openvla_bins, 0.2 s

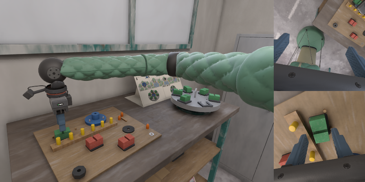R -289 128 593, -4 94 33, -55 -30 78, 46. L -277 -217 189, -4 94 33, 45 -28 85, 110. Camera 401, 4 -94 -33

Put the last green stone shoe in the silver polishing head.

128 131 129 128 128 128 106 128 128 128 128 128 128 255
